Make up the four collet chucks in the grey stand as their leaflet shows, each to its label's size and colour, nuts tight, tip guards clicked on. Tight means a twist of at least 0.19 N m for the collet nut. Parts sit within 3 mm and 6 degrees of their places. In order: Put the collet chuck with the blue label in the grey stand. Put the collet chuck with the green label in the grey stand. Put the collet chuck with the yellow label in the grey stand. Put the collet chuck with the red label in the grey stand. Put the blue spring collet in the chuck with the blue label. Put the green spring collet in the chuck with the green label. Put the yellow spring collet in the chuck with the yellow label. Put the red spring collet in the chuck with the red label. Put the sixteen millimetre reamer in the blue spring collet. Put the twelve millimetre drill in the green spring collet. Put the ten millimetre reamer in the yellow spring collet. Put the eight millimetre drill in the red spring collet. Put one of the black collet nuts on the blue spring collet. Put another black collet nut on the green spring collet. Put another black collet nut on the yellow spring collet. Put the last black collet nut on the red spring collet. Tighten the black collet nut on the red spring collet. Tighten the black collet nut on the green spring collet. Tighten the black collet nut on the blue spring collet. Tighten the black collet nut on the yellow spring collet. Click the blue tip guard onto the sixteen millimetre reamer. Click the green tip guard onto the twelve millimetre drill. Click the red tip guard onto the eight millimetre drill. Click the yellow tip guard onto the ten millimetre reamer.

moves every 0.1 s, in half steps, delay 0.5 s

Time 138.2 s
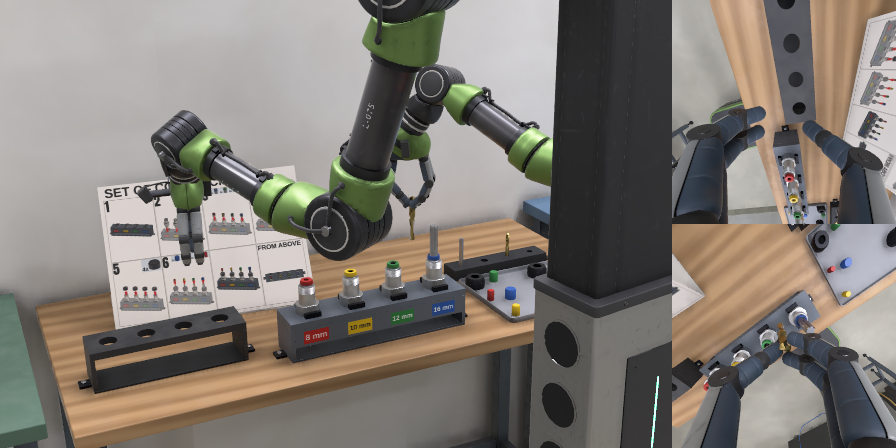C520 R532648688507600504599493488001t500490645i512512648m488505645e609620633 L433654648501600500486501599041t500529645i512472647m488471647e503617581

R502502498
hold
hold
hold
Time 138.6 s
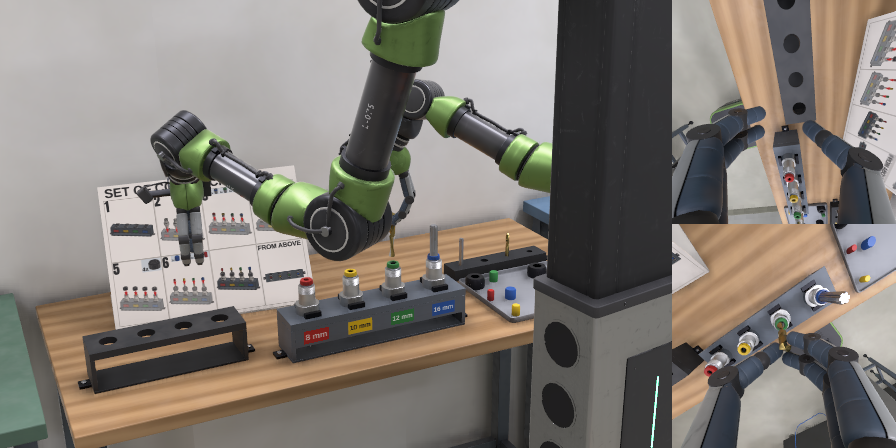C520 R523653680507600504599493492001t500490645i512512648m488505645e606620631 L433654648501600500486500599041t500529645i512472647m488471647e503617581

R504500500
R506500500500500498500
R506502500
R504504500
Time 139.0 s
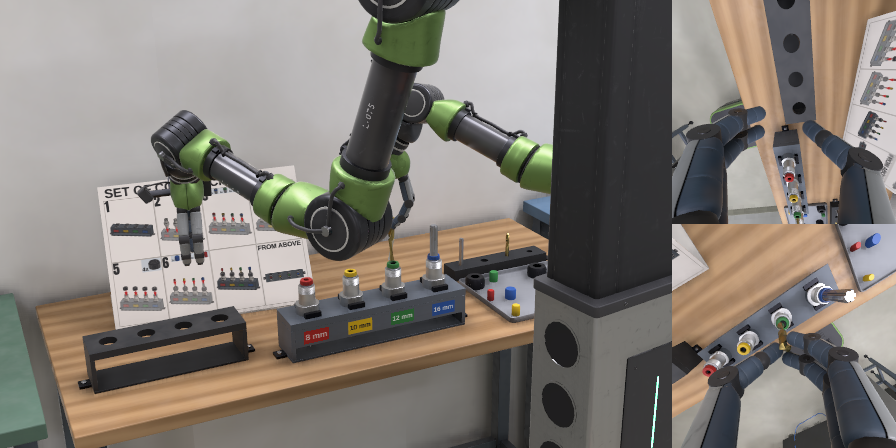C520 R523654679506600503600494493001t500490645i512512648m488505645e607620631 L433654648501600500486500599041t500529645i512472647m488471647e503617581

R502506500502500498500t500504499i500489496
R502508500
R502510498
R502512498
R502498500
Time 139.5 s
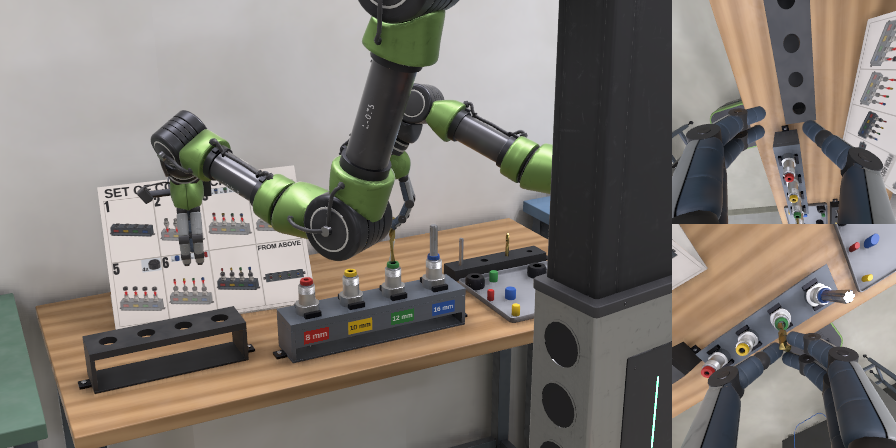C520 R523654679507600503599493493001t500490645i512512648m488505645e607620631 L433654648501600500486500599041t500529645i512472647m488471647e503617581

R504496500
hold
hold
hold
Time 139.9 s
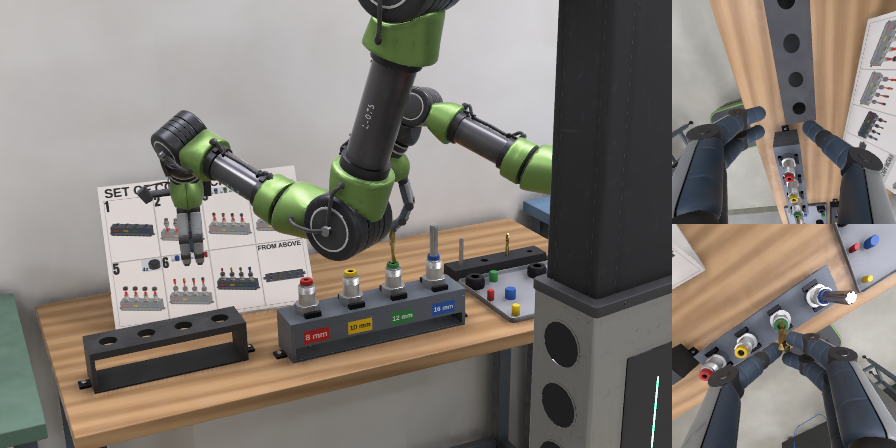C520 R523656679508600504599492492001t500489645i512511647m488505645e607620631 L433654648501600500486500599041t500529645i512472647m488471647e503617581

hold
hold
R502494498
R502488498
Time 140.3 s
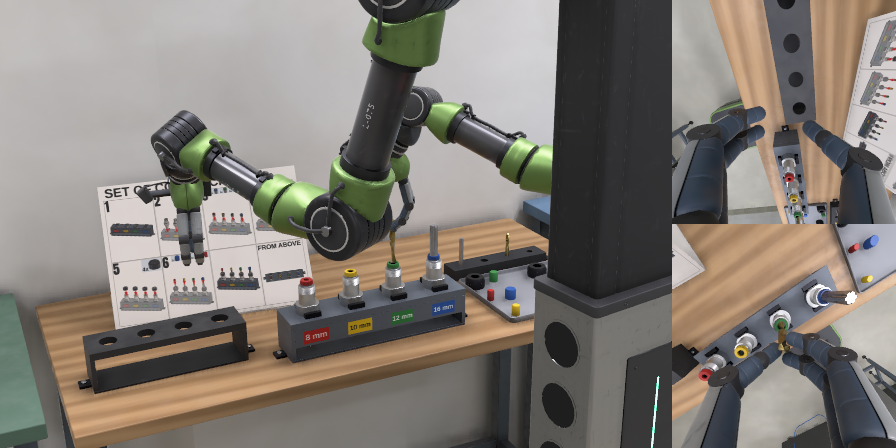C520 R523655680508600504599492492001t500489646i512511647m488505645e607620631 L433654648501600500486500599041t500529645i512472647m488471647e503617581

hold
hold
hold
hold
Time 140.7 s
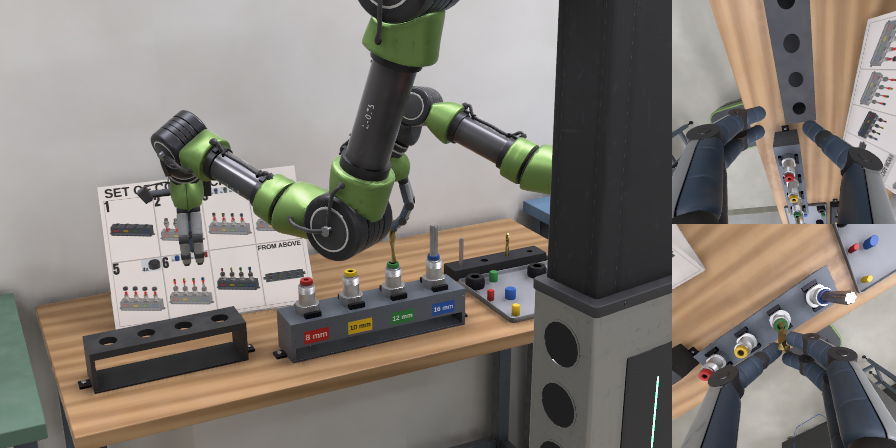C520 R523655679508600504599492492001t500489646i512511647m488505645e607620631 L433654648501600500486500599041t500529645i512472647m488471647e503617581

hold
hold
R504498500
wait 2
R504498498498500500500
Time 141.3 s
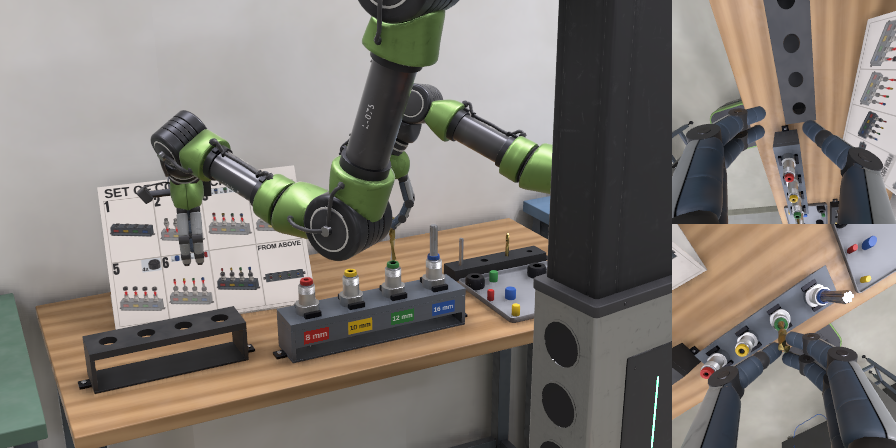C520 R523654679508600504599492493001t500489646i512511647m488505645e607620631 L433654648501600500486500599041t500529645i512472647m488471647e503617581

R504498498496500502500
R504498500496500504500
R506500500496500504500
R506502500496500504500
R506502500496500504500
R504502500
R504502500
R502504498
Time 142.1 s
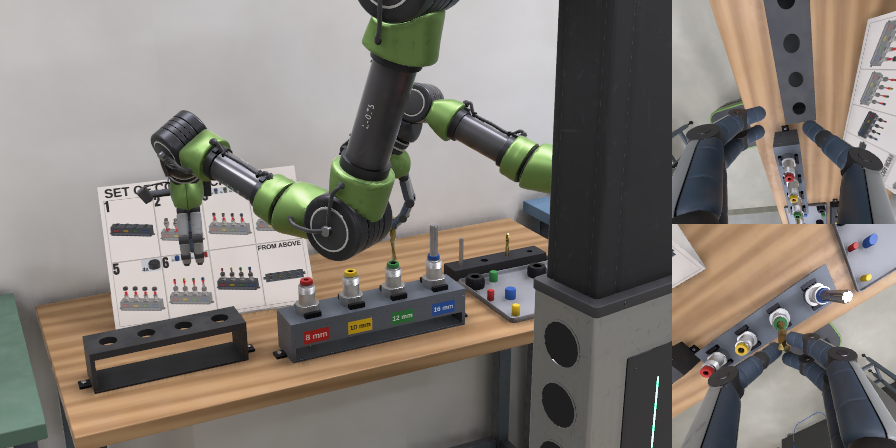C520 R523654679507600503599493493001t500489646i512511647m488505645e607620631 L433654648501600500486500599041t500529645i512472647m488471647e503617581

R502506498
R502508498
R502510500
R502512500
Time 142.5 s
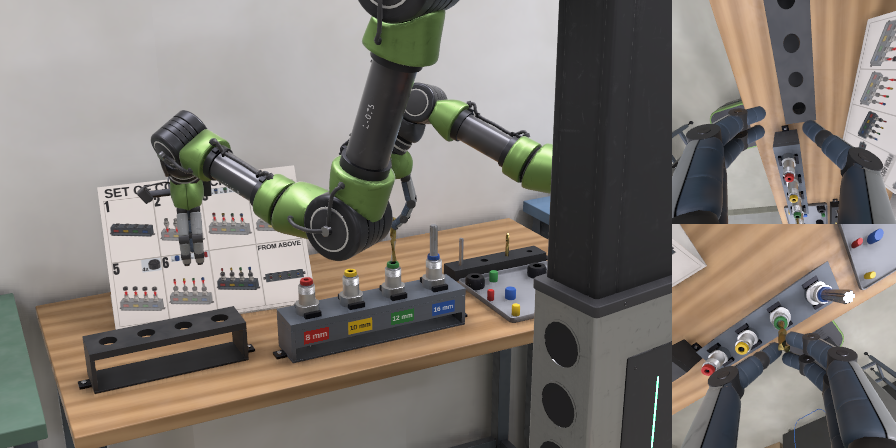C520 R524654680505600501600495493001t500489646i512511647m488505645e608620631 L433654648501600500486500599041t500529645i512472647m488471647e503617581

R504512500
R504512498
R504512498
R502514498
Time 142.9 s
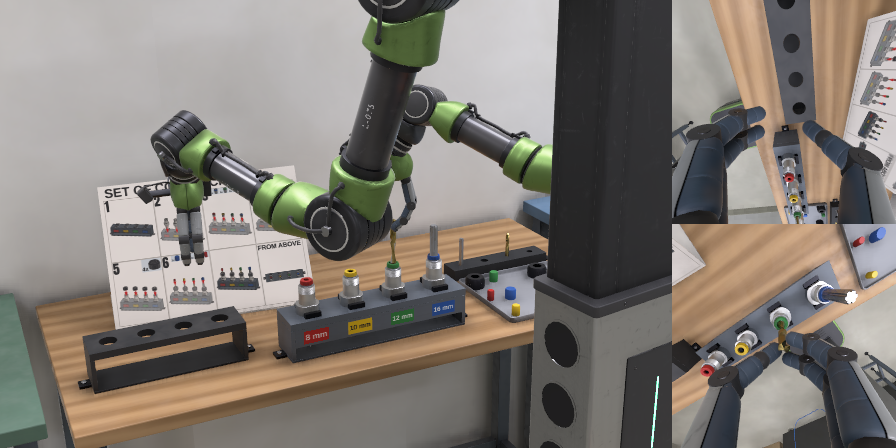C520 R524655679505600500600495493001t500489646i512511647m488505645e608620631 L433654648501600500486500599041t500529645i512472647m488471647e503617581

R502514498
R502514500
R502512500
R502512500
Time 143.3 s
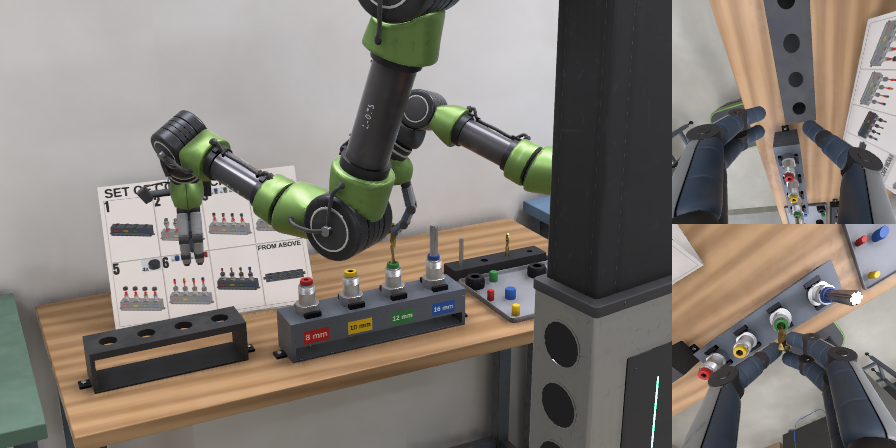C520 R524658680505600500600495493001t500489646i512511647m488505645e608620631 L433654648501600500486500599041t500529645i512472647m488471647e503617581

R504512498
R504512498
R502512498
R502510500
